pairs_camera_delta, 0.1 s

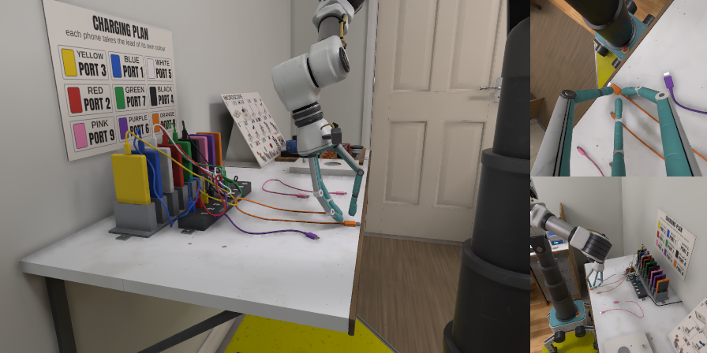R 162 78 726, 36 92 19, -92 31 23, 17, tips 0 -18 199, 12 7 200, -12 7 199. Base. Camera 286, -2 -97 -25

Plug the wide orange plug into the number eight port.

position x=+0 y=+2 z=+1 rotation rx=+0.0 ry=+0.3 rz=+0.0 grip=-1 thumb thumb_x=+0 thumb_y=-1 thumb_z=+0 index index_x=-1 index_y=+0 index_z=+0 middle middle_x=+1 middle_y=+0 middle_z=+0 | base forward=+0 left=+0 turn_left=+0.0
